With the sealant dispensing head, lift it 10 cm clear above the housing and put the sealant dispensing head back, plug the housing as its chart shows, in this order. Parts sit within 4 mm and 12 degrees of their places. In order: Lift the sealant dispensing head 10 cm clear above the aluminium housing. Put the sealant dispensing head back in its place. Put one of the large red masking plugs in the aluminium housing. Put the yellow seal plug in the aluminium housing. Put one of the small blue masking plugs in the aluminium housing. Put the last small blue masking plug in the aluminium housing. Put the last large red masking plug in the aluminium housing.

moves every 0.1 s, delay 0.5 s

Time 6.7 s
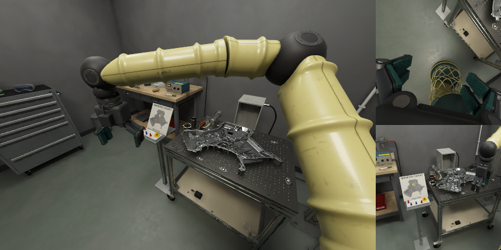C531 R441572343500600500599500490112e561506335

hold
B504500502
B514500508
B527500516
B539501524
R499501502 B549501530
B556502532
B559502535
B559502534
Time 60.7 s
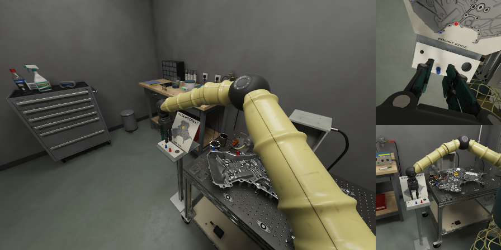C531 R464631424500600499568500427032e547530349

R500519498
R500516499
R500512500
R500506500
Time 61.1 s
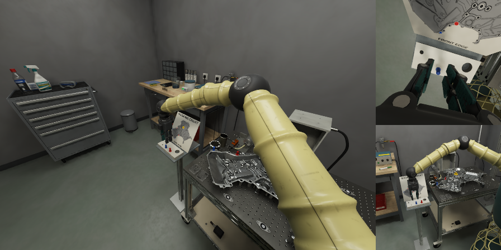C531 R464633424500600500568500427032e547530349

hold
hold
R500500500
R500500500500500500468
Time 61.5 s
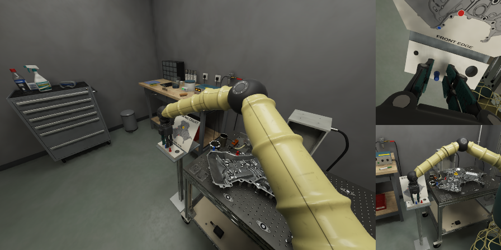C531 R464641423500600500568500427032e547534351

Re497496498
hold
hold
R500498500
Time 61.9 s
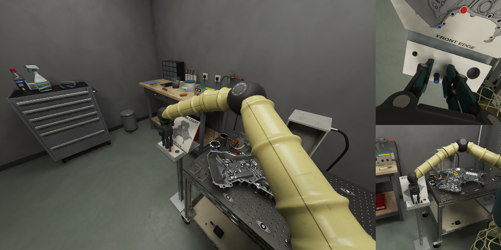C531 R464642423500600500568500427032e547535351

R500488500
R499475499
R501462498
R504455496
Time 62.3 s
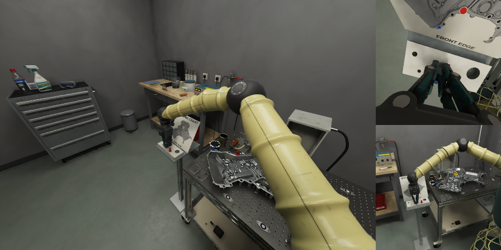C531 R465642423500600500568500427011e546534351

R515460486e518469486
R527472475
R535485467
R539495464
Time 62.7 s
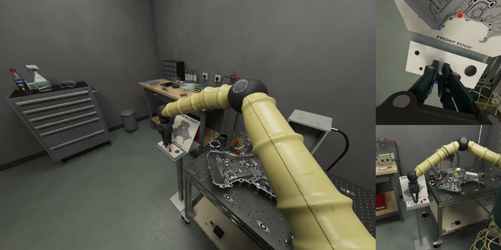C531 R464637423499600500568500427010e547531349

R540500463e539476481
R539500461
R539499461
R540500462
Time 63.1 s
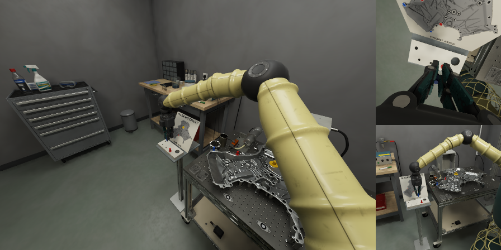C531 R471621417500600501568501427010e556518343

R540501462e536482477
R540500462
R540499462
R540499462
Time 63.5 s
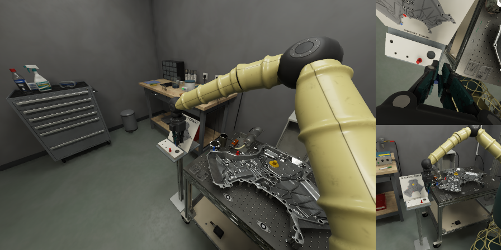C531 R487619400499600501568501427010e573507335

R540500462e534488471
R539500462
R539499462
R540500462
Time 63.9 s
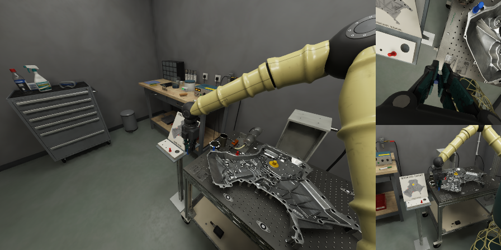C531 R505619383499600501568501427010e590499324

R541501462e535494465
R538502463e533496465
R529510470
R521520480
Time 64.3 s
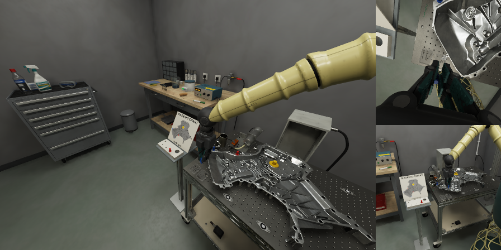C531 R524618364499600500568501427010e610493307

R510522491
R502517497500500499500
R500508499
R500502500
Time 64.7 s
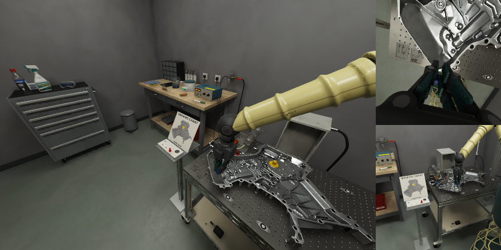C531 R539619350499600500568501427010e622492295

hold
hold
hold
hold
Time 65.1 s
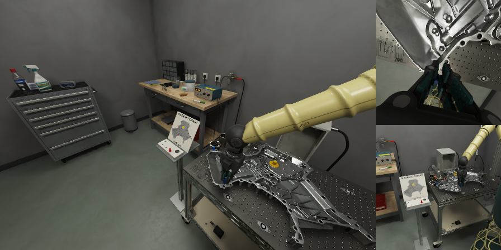C531 R545627344500600500568500427010e625494295

hold
R500505501
R501510502
R501512501
R500511500
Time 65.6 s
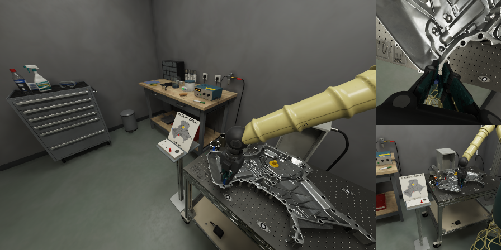C531 R545627344500600500568500427010e625494295

R500510499
R500509500
R500505500
hold
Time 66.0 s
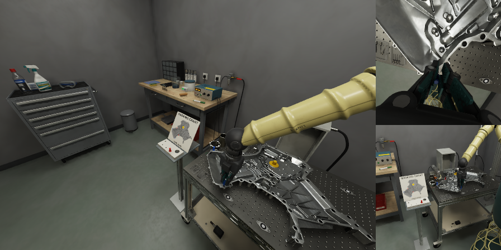C531 R545630345500600500568500427010e624495297

hold
R500501500500500500522
hold
hold
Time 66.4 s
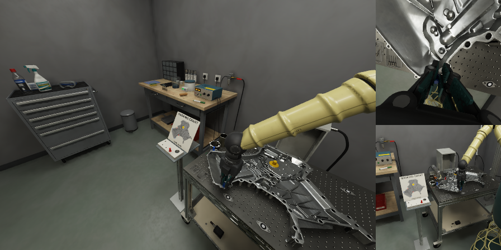C531 R545634345500600500568500427010e623497300

hold
R499494500
R499484500e501492490
R494475505
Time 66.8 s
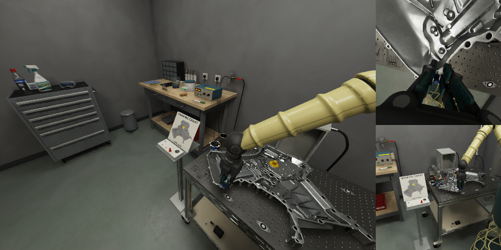C531 R545635345500600500568500427027e623497300

R485470513
R476477523
R468489531
R463497534
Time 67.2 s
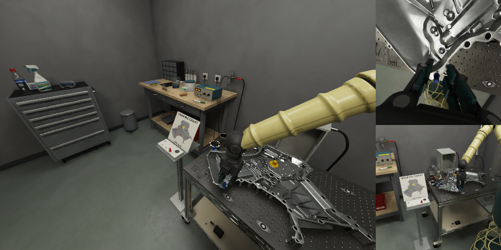C531 R545632344500600500568500427033e623495298

R462499535e464503531
R463499535e464505529
R463500535e466508529
R462501536e467510528
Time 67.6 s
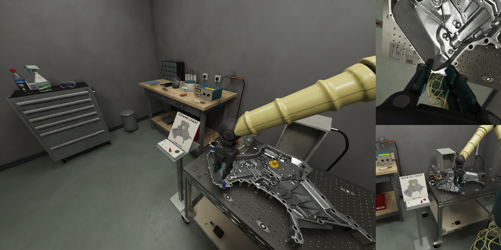C531 R537622352500600500568500427033e620493298

R463501536e467512527
R463501536e467513525
R462500535e466513524
R462500535e466514523
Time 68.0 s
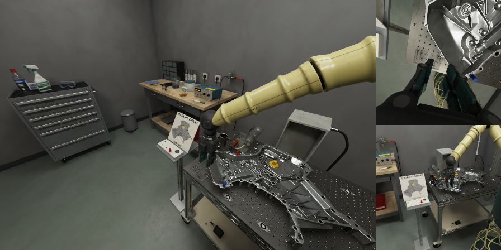C531 R521621368500600499568500427033e606495312

R461500535e465516522
R462501535e465517520
R463501536e465519520
R464501536e465520519
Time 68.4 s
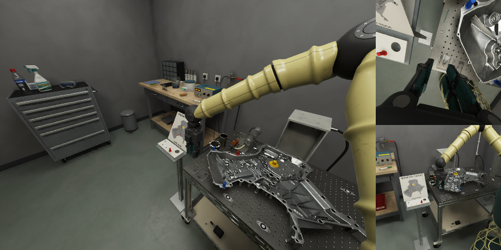C531 R505622384500600499568500427033e591500324

R465502536e464522517
R470508530
R478519520
R488523511
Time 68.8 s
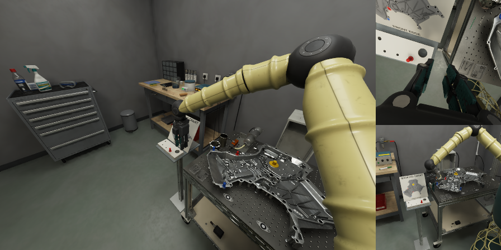C531 R488622399500600499568499427033e575507334

R496520504
R500512500
R501505499
hold
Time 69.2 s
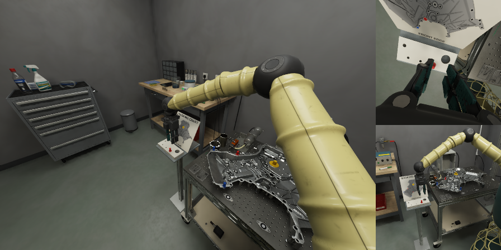C531 R473625414500600499568499427033e558520344

hold
R501507498
R501514497
R501519497e497505503
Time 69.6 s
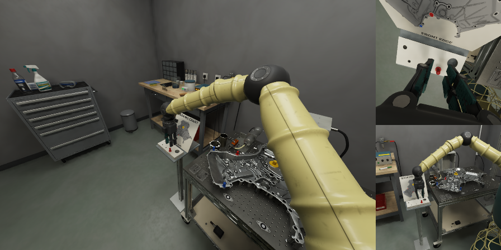C531 R472631415500600500568500427033e556523346

R501518498
R500515499
R500511500
R500506500
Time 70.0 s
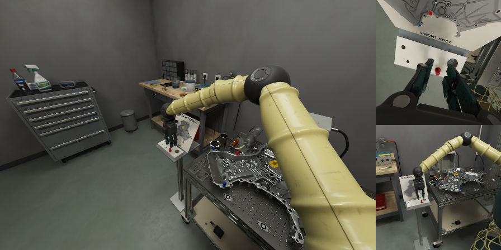C531 R473634415500600500568500427033e557523346

hold
hold
hold
R500500500500500500467
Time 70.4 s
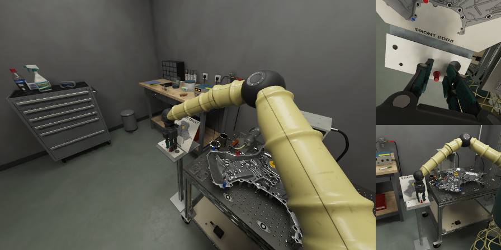C531 R473641414500600500568500427033e556527348

hold
hold
hold
R500498499
R500488499
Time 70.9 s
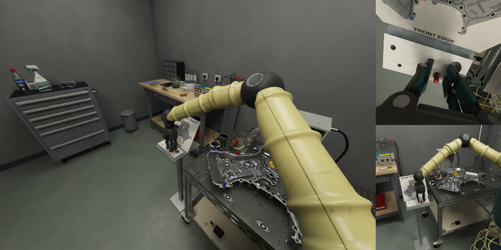C531 R473642414500600500568500427033e556527348

R500476499
R502462499e505480490
R506455497e509475487
R518460489e521473485
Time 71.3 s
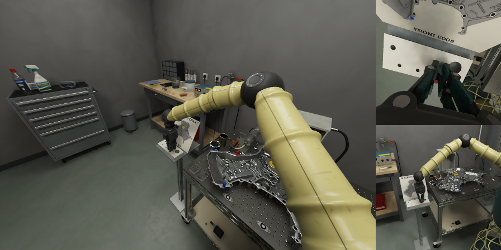C531 R473642414500600500568500427010e556528348

R532472481e533474483
R542485476e540478482
R546495473e542482481
R546500473e542485481
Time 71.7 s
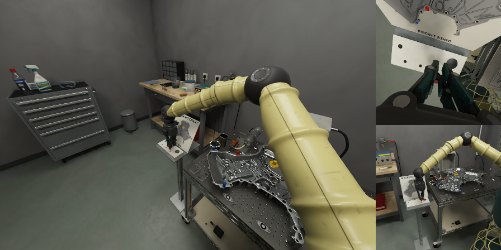C531 R473632414500600500568501427010e557522345

R547501474e541487481
R548500474e541488479
R548500473e542490477
R547499472e541491476
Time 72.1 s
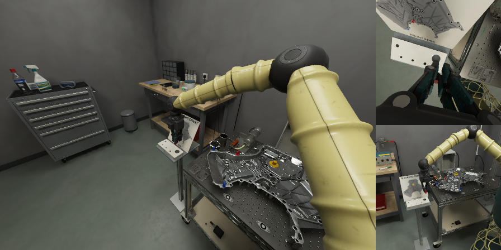C531 R485619407499600501568501427010e570510337

R547500472e540492474
R547500472e540494473
R547500473e540496472
R547500473e540497470
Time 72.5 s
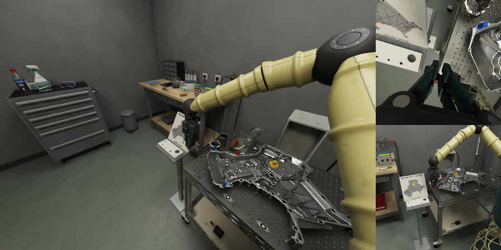C531 R506619395499600501568501427010e589504328

R547500473e539499468
R547499473e539500466
R547499473e539503464
R547500473e539505462
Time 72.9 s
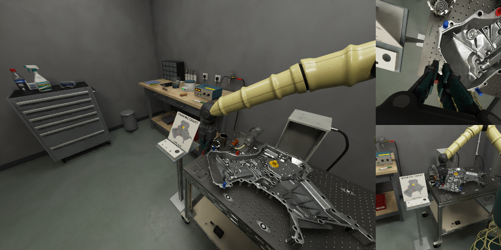C531 R527619382499600501568501427010e607500316

R548501472e538507460
R547500472
R545501474
R536511479
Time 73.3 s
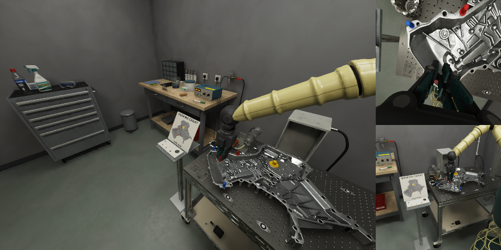C531 R547618370499600501568501427010e625500301

R525520486
R513521494
R503517498
R500509499
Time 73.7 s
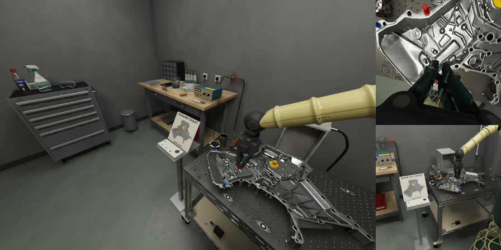C531 R568618357499600501568501427010e643503282

hold
hold
hold
R499500501
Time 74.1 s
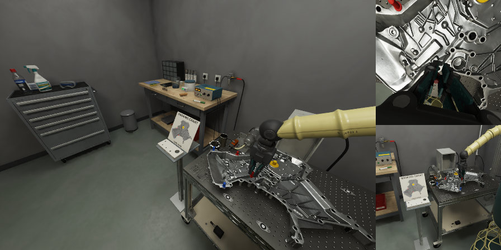C531 R579626351499600500568500427010e652509275

hold
R500500500
hold
hold
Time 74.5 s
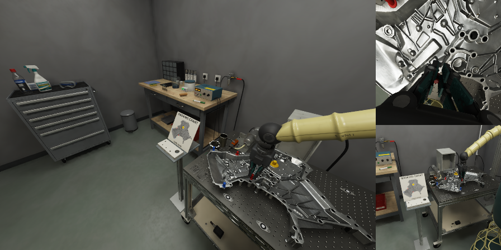C531 R579627351500600500568500427010e652509275

hold
hold
hold
R499500500
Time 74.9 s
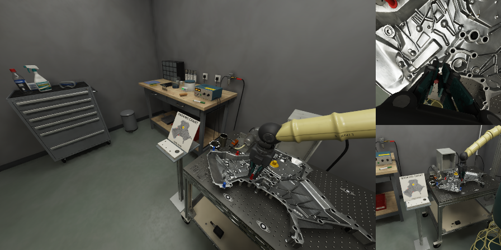C531 R579627351500600500568500427010e652510275

hold
R499499500
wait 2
R500505500
R501510500
R501512500
R500511499
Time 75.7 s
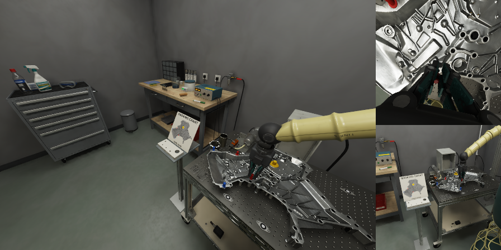C531 R579627351500600500568500427010e652509276

R500510499
R500509500
R499505500
hold
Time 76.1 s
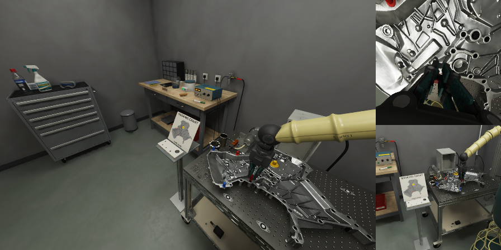C531 R580629351500600500568500427010e652510277

hold
R500502499500500500522
hold
hold
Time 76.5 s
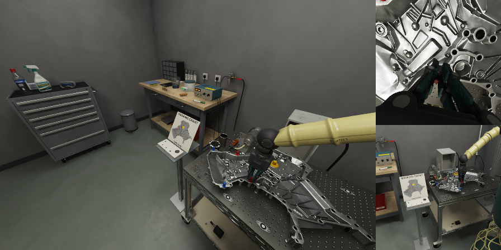C531 R580634351500600500568500427010e652512279

hold
R499499500
hold
R500495500
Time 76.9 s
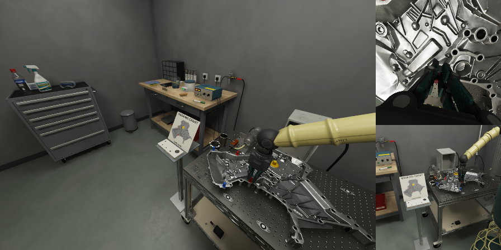C531 R580634351500600500568500427014e652512279

R500486500
R500474500
R500465500
R500461500e500487480
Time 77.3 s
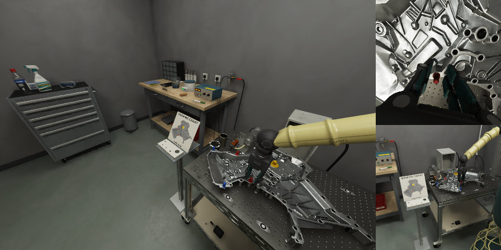C531 R580635350500600500568500427033e652512279

R500461501
R499465501
R499472500
R500482500
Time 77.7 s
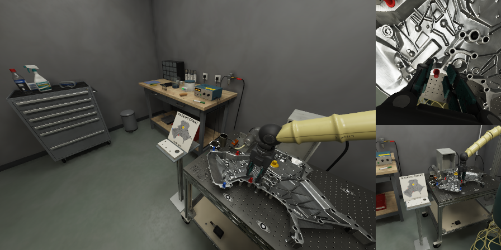C531 R580626350499600500568500427033e652510275

R500493500
hold
hold
hold
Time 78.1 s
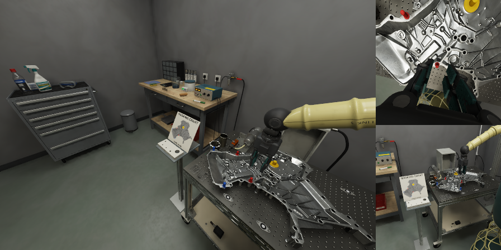C531 R580610351499600501568501427033e652506267

hold
hold
hold
hold
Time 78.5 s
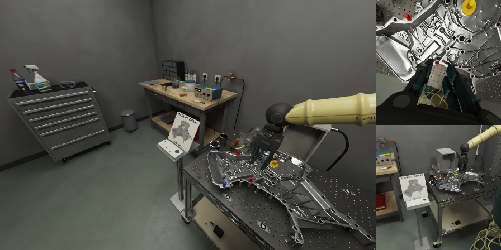C531 R580607351500600500568500427033e652505265

hold
hold
hold
hold
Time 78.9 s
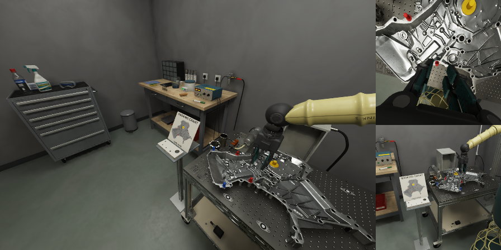C531 R580607351500600500568500427033e652505265

hold
hold
hold
hold
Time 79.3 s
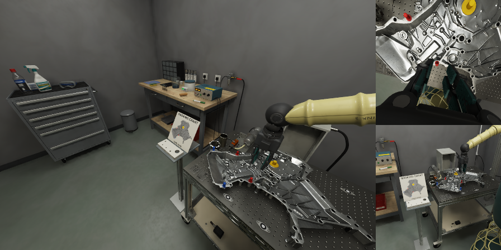C531 R580607351500600500568500427033e652505265

done
